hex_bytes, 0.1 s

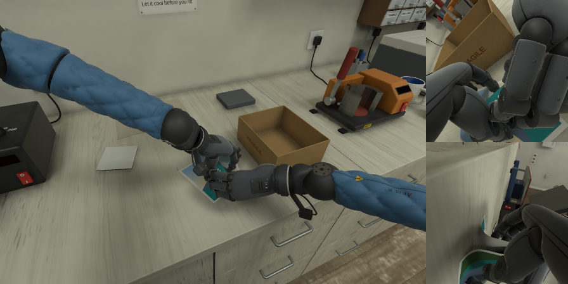R 32 420 367, -45 46 76, -88 -8 -47, 40, tips 17 18 124, 26 75 124, 6 75 124, -15 73 121. L 13 439 411, -5 99 10, -83 2 -56, 69, tips 16 -14 125, 27 -80 125, 6 -121 122, -19 -118 117. Camera 457, 0 63 77, 100 0 0

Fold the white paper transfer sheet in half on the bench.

7FF8028097F881081295280080080080080080080080080080080080080080080080080080037E81F8177F9800800800800800800800800800
